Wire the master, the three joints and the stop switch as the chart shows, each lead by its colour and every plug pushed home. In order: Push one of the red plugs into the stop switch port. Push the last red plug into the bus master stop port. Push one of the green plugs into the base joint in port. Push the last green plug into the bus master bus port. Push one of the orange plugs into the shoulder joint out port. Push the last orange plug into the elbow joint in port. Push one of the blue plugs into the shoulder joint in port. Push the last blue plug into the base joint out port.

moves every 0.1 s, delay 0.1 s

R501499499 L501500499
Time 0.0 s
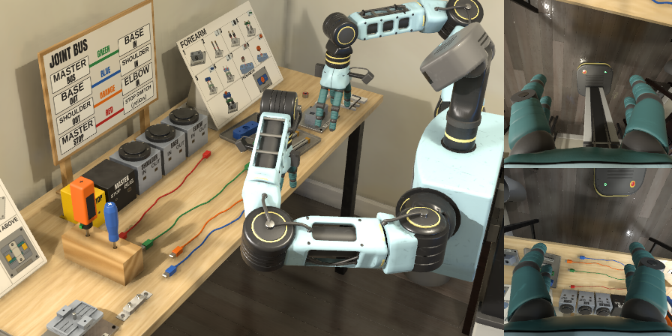C534 R557732665501600500463500407112t519434631i519566631m481566631r481434631e632677681 L519740581500600499537501593112t519566631i519434631m481434631r481566631e513712511

B502501501
B508503502
B517506504
B526509506
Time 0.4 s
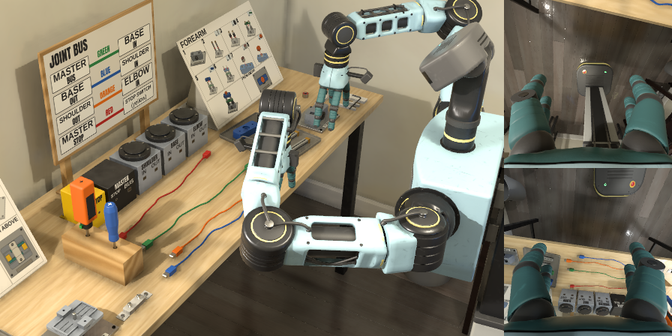C534 R555732665501600500464500407112t519434631i519566631m481566631r481434631e630677682 L518739581500600499537501593112t519566631i519434631m481434631r481566631e512712510

B534512507
B540514509
B546516510
B550518512
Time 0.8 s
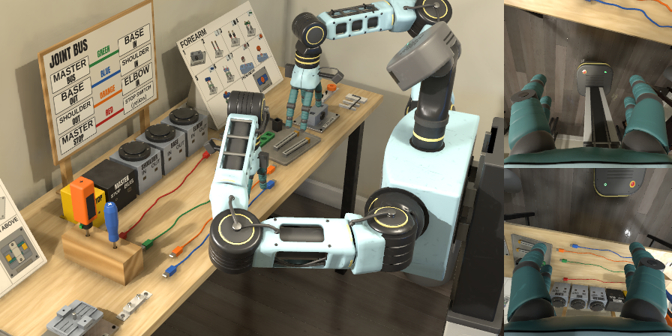C534 R536732664501600500466500406112t519434631i519566631m481566631r481434631e613676682 L501740579500600499535501594112t519566631i519434631m481434631r481566631e499712509

B554519512
B556520513
B557520513
B556520513
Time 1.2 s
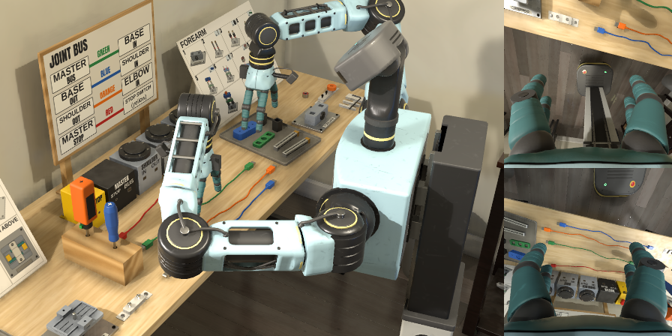C534 R507732661501600500469500405112t519434631i519566631m481566631r481434631e585676683 L475740576500600499531501595112t519566631i519434631m481434631r481566631e477712505

B555520512
B551519512
B547516511
B541514509
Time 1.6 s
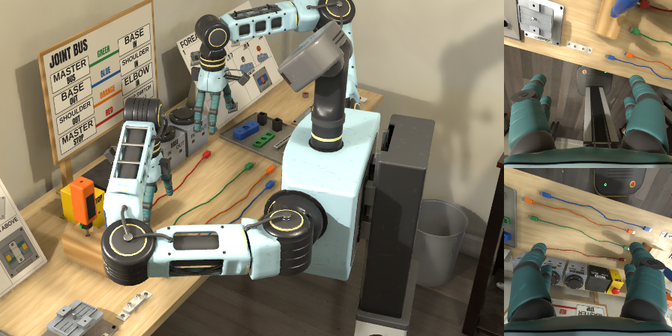C534 R479732658501600500473500404112t519434631i519566631m481566631r481434631e556677682 L450740571500600499528501596112t519566631i519434631m481434631r481566631e454712501

B534512508
B526510506
R503499499 B519506504
B510503502
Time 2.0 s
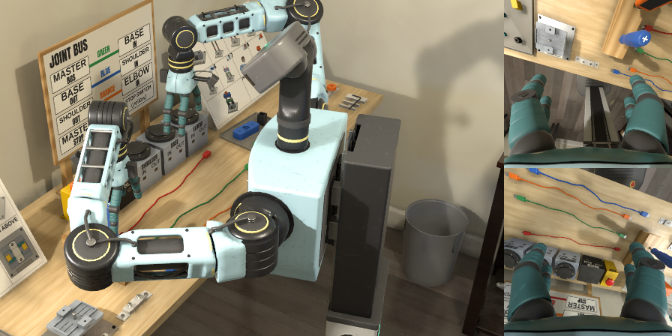C534 R462732655501600500475500403112t519434631i519566631m481566631r481434631e535677681 L435740568500600499525501597112t519566631i519434631m481434631r481566631e438712497

hold
hold
hold
hold
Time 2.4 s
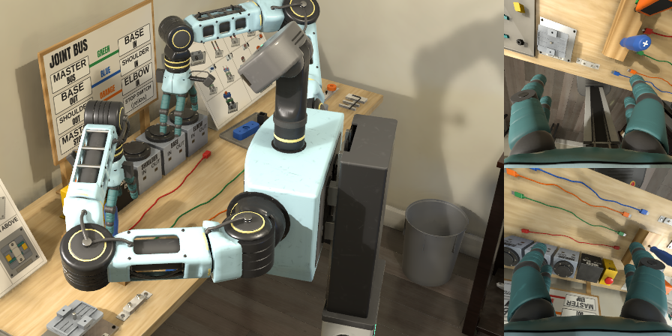C534 R462732655501600500475500403112t519434631i519566631m481566631r481434631e534677681 L435740568500600499525501597112t519566631i519434631m481434631r481566631e437712497

hold
hold
L501499499
hold
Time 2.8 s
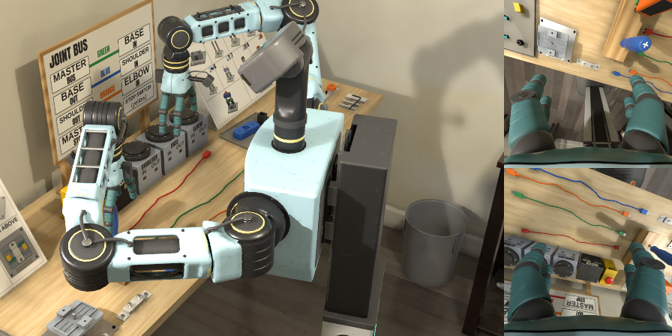C534 R461732655501600500475500403112t519434631i519566631m481566631r481434631e534677681 L434740568500600499525501597112t519566631i519434631m481434631r481566631e437712497

hold
hold
hold
R501499500
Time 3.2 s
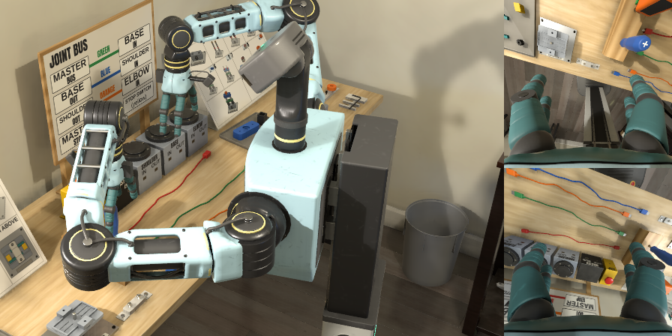C534 R461732655501600500475500403112t519434631i519566631m481566631r481434631e534677681 L435740568500600499525501597112t519566631i519434631m481434631r481566631e437712497

R503500506500501501500
R506501515500503502500e510508505
R509503527499506502500e518514508
R513507537498507503500e524522511
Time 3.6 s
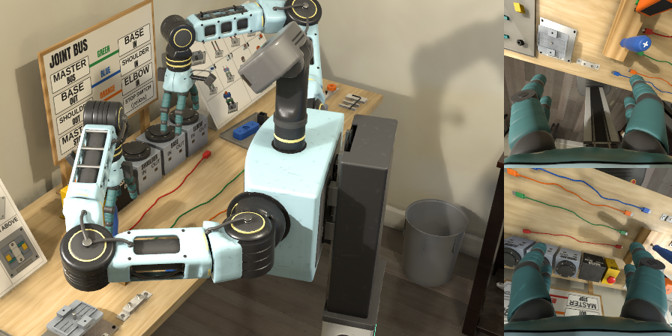C534 R462732658500600499473499404112t519434631i519566631m481566631r481434631e536678682 L435740568500600499525501597112t519566631i519434631m481434631r481566631e437712497

R516514541496508503500e528532514
R517523540494506503500e527543516
R515533532492503502500e521553516
R510543519491499501500e510559514
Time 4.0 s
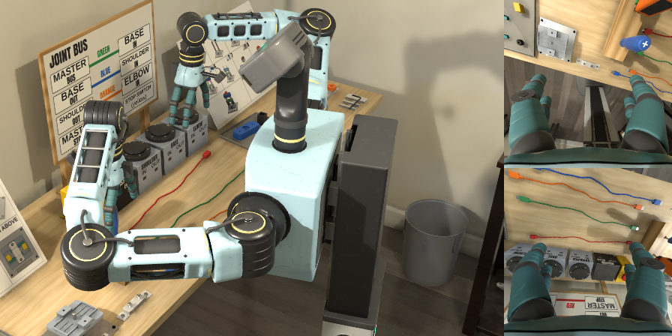C534 R468740674495599491465490407112t519434631i519566631m481566631r481434631e547694688 L435740568500600499525501597112t519566631i519434631m481434631r481566631e437712497

R502549502491493500500e497564513
R492551483492486500500e483565509
R482548466495480500500e467564505
R474542452498474500500e452557500
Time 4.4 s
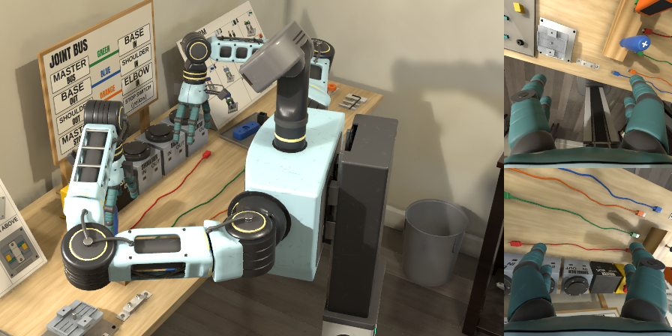C534 R466757671496598480478480405112t519434631i519566631m481566631r481434631e544716692 L435740568500600499525501597112t519566631i519434631m481434631r481566631e437712497

R469532444502470501500e441544495
R468522441506469502500e438528491
R471513444510470503500e439514488
R476507451512472503500e444506486
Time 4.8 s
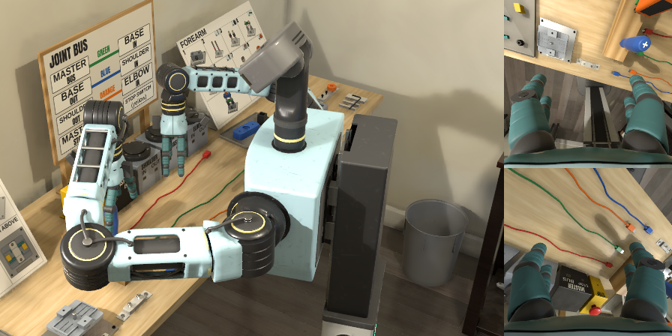C534 R456766654502599483509483402112t519434631i519566631m481566631r481434631e529728691 L434740568500600499525501597112t519566631i519434631m481434631r481566631e437712497

R481503460512476504500e454498487
R486500470510481503500e465495489
R491499480508487503500e475494491
R496499489
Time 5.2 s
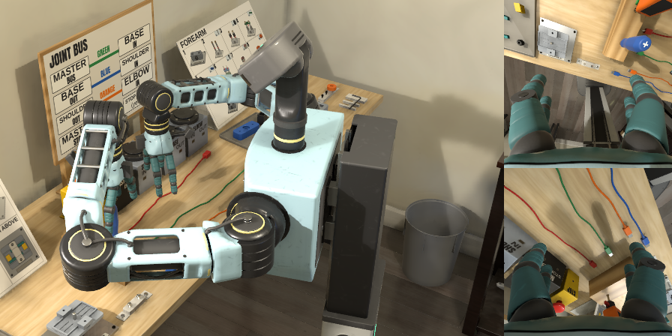C534 R449768641502600498536497407112t519434631i519566631m481566631r481434631e511728687 L435740568500600499525501597112t519566631i519434631m481434631r481566631e437712497

R499499496502497501500
hold
hold
hold
R501500499
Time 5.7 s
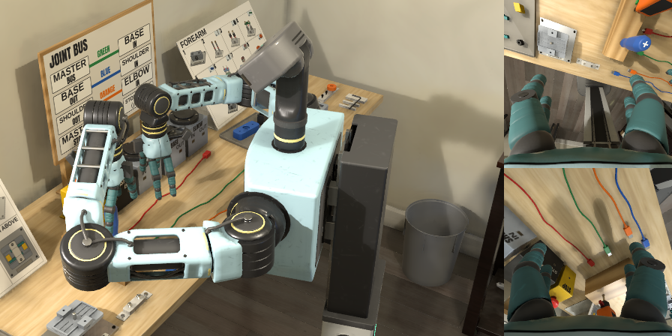C534 R448768640501600500540500409112t519434631i519566631m481566631r481434631e508727685 L435740568500600499525501597112t519566631i519434631m481434631r481566631e437712497

hold
hold
R502499498
hold
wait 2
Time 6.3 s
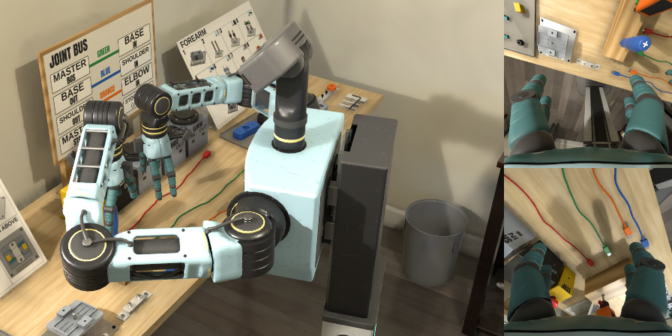C534 R448767639501600500540500409112t519434631i519566631m481566631r481434631e508727685 L435740568500600499525501597112t519566631i519434631m481434631r481566631e437712497

R496504498500494500500t500506500i500494500m500494500r500506500 L503498489e503494488
R489510495500488500500t500512500i500488500m500488500r500512500 L504495476e507489475
R481517492500480500500t500512500 L506492460e515480457
R475521489500475500500t500511500i500489500m500489500r500511500 L508491447e523477447
R471524488500471501500t500511500i500489500m500489500r500511500 L510490439e532477440
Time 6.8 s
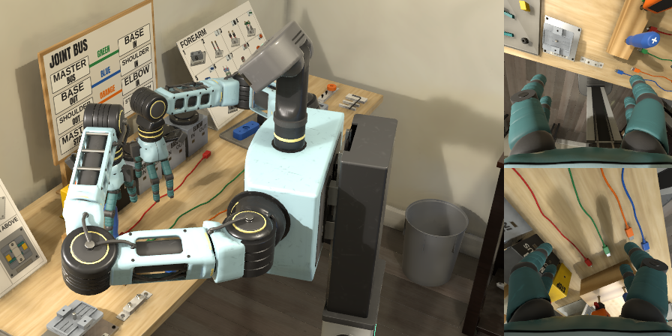C534 R444771638501600500551500414096t519444631i519557632m481557632r481443632e505729684 L435738561500600499525501597112t519566631i519434631m481434631r481566631e439708489

R470525488500469501500t500511500i500489500m500489500r500511500 L511488435e537486440
R471525489500469501500t500511500i500489500m500489500r500511500 L511488434
R472524489500470501500t500511500i500489500m500489500r500511500 L511488434
R477520491501475502500t500511500i500489500m500489500r500511500 L511489434
